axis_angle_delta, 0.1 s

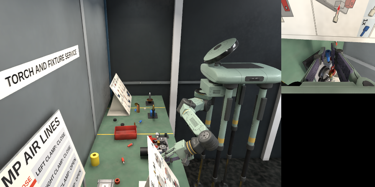R 603 595 94, 77 -21 -61, 61 -2 79, 17. Base. Camera 712 1342 730, 0 -94 -35, -100 0 -1

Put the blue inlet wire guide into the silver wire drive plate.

position: -0.1 -0.5 0.0; gripper: 0.9
base: 0.0 0.0 0.0
